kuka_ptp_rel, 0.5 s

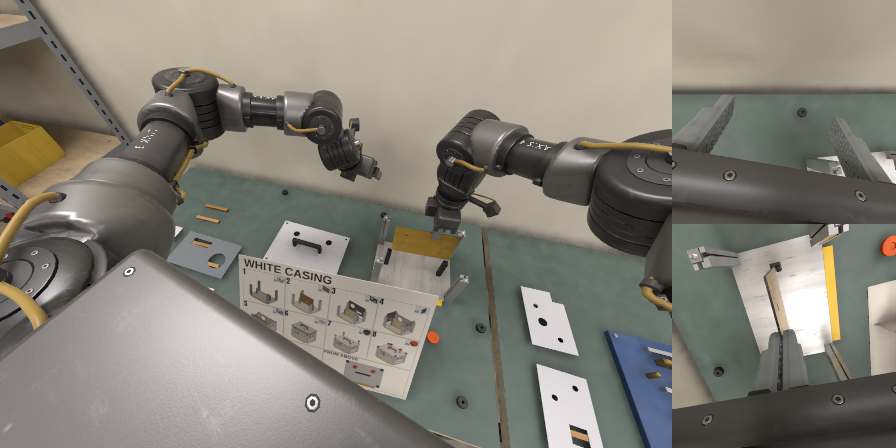R joints 96 -12 -118 57 -70 19 55, 588 4 202, 1 -5 -100, -97 -26 0, 1. L joints 88 40 -97 103 -58 -40 -37, 663 260 255, 67 0 -74, 1 -100 0, 95. Torso joints 895. Base. Camera 117 38 734, 54 31 -78, 49 -87 0

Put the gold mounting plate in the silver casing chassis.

R: PTP_REL {A1 -0.87, A2 0.11, A3 -0.32, A4 -0.46, A5 0.74, A6 -0.15, A7 -0.76}
R: GRIP(0.4)
